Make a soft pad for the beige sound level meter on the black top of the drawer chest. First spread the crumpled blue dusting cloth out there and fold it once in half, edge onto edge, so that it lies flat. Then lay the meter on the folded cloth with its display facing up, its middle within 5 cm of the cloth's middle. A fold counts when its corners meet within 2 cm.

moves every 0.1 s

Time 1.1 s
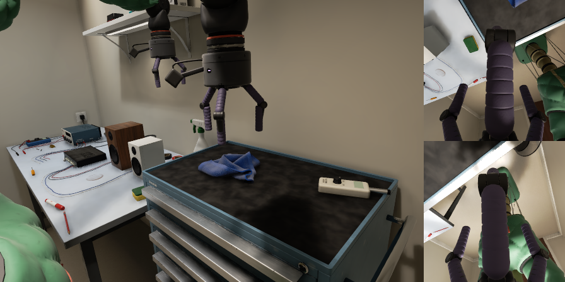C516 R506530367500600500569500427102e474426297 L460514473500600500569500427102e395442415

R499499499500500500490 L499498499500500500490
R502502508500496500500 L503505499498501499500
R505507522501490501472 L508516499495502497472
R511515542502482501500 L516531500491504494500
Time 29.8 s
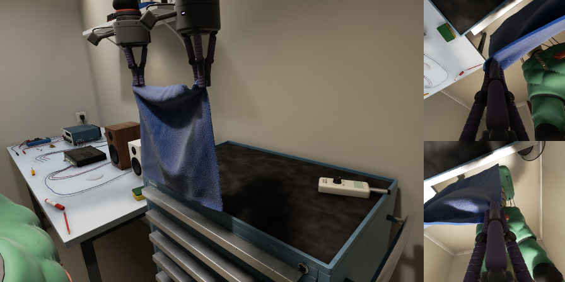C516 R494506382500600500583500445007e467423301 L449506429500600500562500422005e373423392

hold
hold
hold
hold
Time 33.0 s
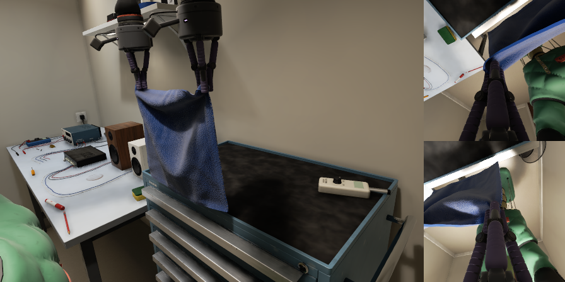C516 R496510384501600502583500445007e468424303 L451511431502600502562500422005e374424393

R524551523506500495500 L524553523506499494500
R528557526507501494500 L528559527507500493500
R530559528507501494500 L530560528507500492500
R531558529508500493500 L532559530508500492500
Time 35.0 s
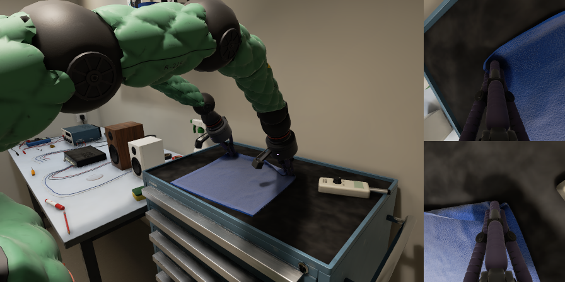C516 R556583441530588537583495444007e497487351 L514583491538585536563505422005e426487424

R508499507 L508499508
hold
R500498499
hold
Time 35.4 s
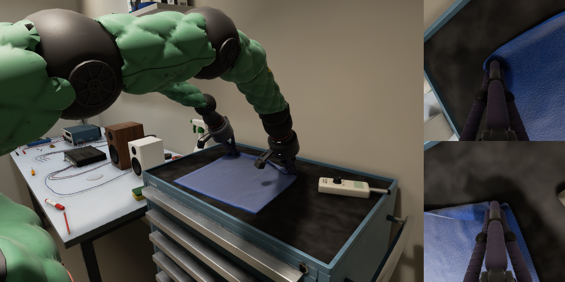C516 R557583442532587539583495444007e497490352 L515583492539584537563504422005e427491424

hold
hold
R502498501505515506500
R505497502511529512500 L500498499
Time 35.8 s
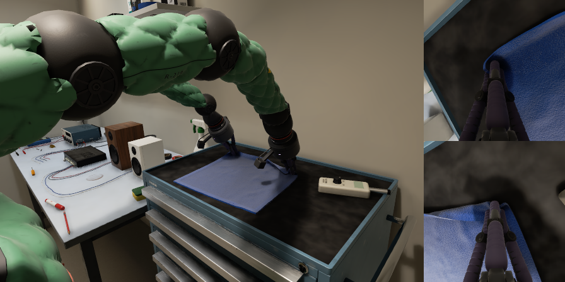C516 R558583443532587539579498438007e497491352 L515583492539584537563504422005e427491424

R507497504516543518500
R508497505518548521500 L500498500
R509497505519551522500 L500498499
R508498505519548521500 L500498499
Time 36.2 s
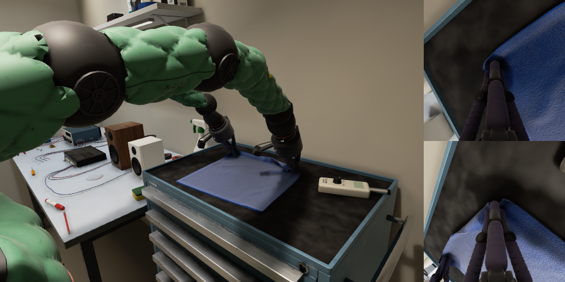C516 R561583445532587538535527410007e496495353 L516583493539584537563504422005e427492424

R506500503514536515500 L500501499
R502503501508520509521 L499503499501500500523
R500504499 L499503499
hold
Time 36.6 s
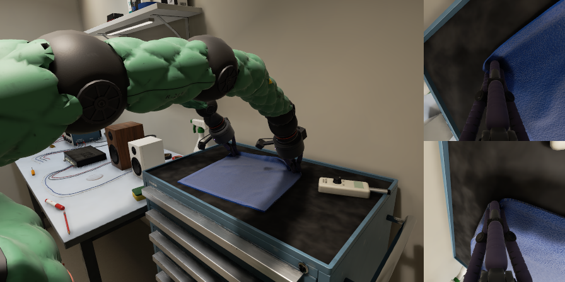C516 R562584446532586539509538408007e496499355 L516584493539584537563505422005e428493424

hold
hold
hold
hold
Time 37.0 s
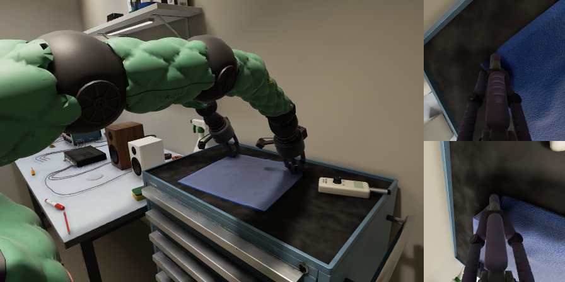C516 R563584446532586539509538408027e496499354 L516584493539584537563505423027e428493424

hold
R498501498500500500508 L499501499500500500508
R501500499 L499501502
R504501500500500500504 L499501504499500500504
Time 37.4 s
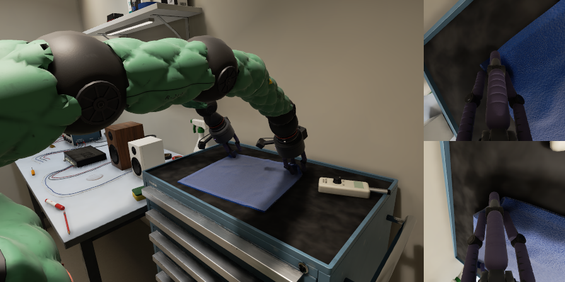C516 R563584446532586539509538408036e496499355 L516584493539584537563505422036e428493424

R507499501 L500500507
R508497500 L500497508
R504484498 L497484504
R498470493499499500500 L493469497500499500500
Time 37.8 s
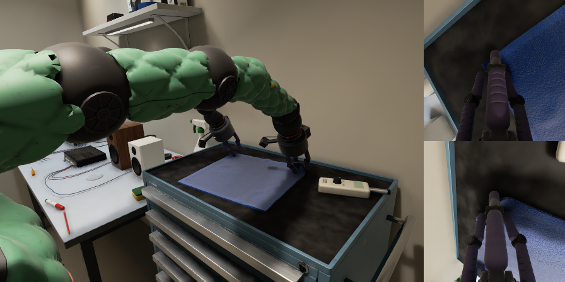C516 R565582446532586539509538408038e496503355 L516582496539585536563504422037e428495425

R488458483498496499500 L483457485498497500500
R478452472495493499500 L473452473495494500500
R467458459491486499500 L461458461490488500500
R459467448486476499500 L451467451483480500500
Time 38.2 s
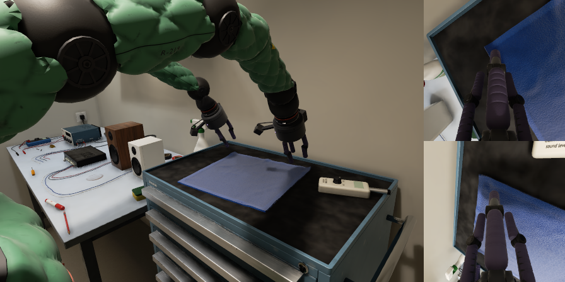C516 R559569438530588537518533407039e497483349 L508568488537586534569499428038e422477424

R452479440482468500500 L443480444477473501500
R448489436480462501500 L439489439474469502500
R446497434480460502500 L438497437474467503500
R446504433481459503500 L437504436474466504500
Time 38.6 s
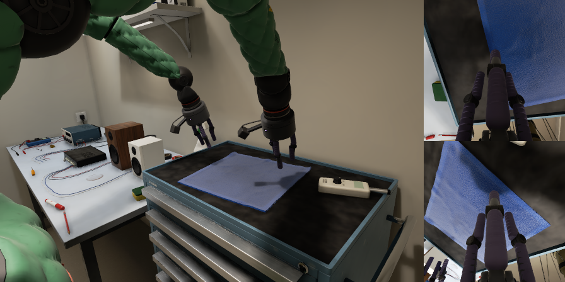C516 R543565418517595527554514417039e495463337 L489565469527594521589484457038e411459420

R447512434482458504500 L438512437475465506500
R448521436484458506500 L439521438476464508500
R453527444487463506500 L447526445480468508500
R462529456491473505500 L458529456486477507500
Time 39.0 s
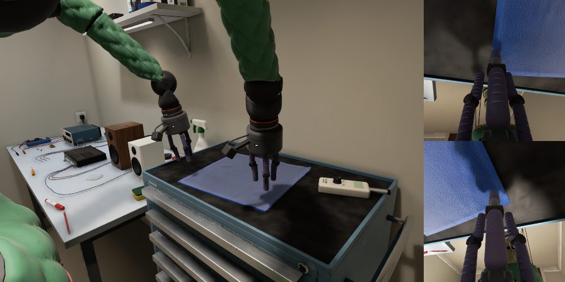C516 R527572399503599516584506446039e495456329 L471571451515599505599485496038e403453418

R475524471495484503500 L472524471492486504500e499503506
R486515484497492502500 L484516484
hold
L498501497
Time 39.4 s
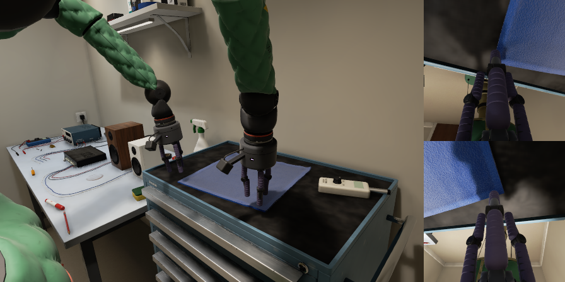C516 R522577394499599512589506455039e495456327 L466577445513599502599487505038e402453419

hold
hold
R507508503500499500500 L504508496499499500500
R514517506500497500500 L508518494499497500500
R516525507 L510525493
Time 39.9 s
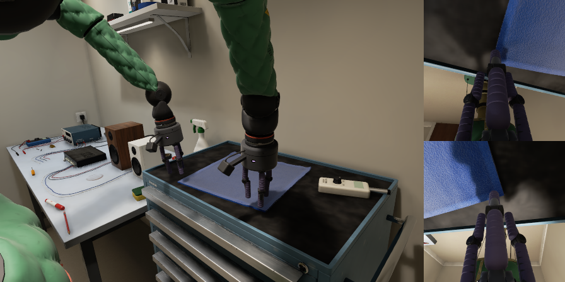C516 R524579394499599512589506456039e497459329 L467579444512599501599488506038e404454420

R513525506 L508525495
R506519503 L504519496
R502512500500500499489 L500512497500499500490
R499506500 L499506499
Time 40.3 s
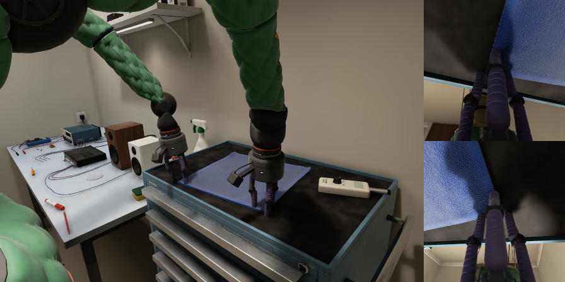C516 R527586396499599512590506457038e499465332 L469586443512599501599488508038e407459421

R499504501500500499490 L500503499500500500490
hold
R499503502 L504503500500500499490
R499503503502499501490 L504502500500500499490
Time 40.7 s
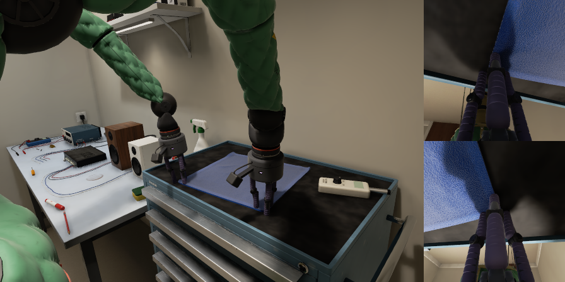C516 R527586396500599511590505457029e499466332 L468586443511599501599489508030e408460421

R499502503502499501490 L504502500500500499490
R499502503501500501490 L504502500500500498490
R499502503501500500490 L503502499500500498490
R498502502501500500490 L501501499500500499490
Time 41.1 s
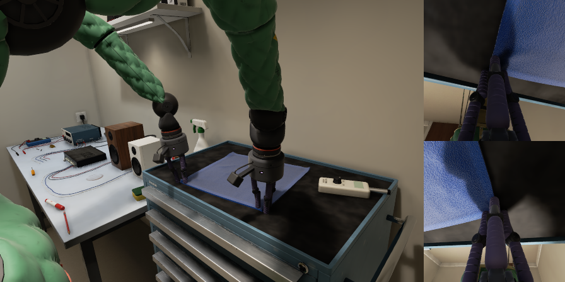C516 R527586397499599511590506457020e499466333 L470586443511599501599489508020e409460421

R498502501501500500490 L501501499500500499490
R498502501501500500490 L501501499500500499491
R498502500501500500490 L499501499500500499494
R498501499500500500495 L498501499500500500494
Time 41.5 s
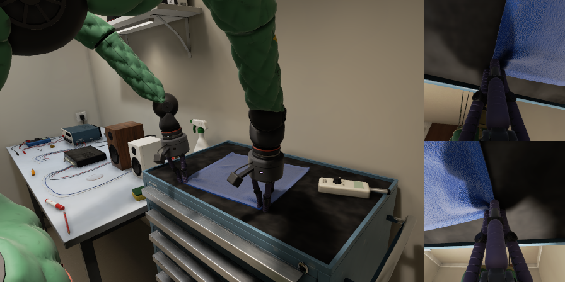C516 R527586398499599512590506457011e499466333 L470587444512599501599488508011e409460421

R499501498500500500495 L498500499500500500494
R499501498500500500494
hold
R499501498
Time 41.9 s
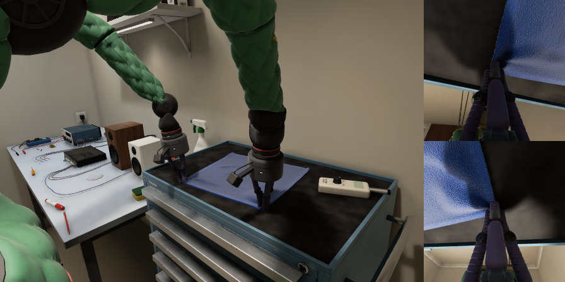C516 R527586398499599513590506457007e499466333 L470587444513599501599487508007e408460421

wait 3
R494490494 L494490494
R489478489499500499500 L490477488500500502500
R484461483 L486460482
R481447479499500498500 L483447479500500503500
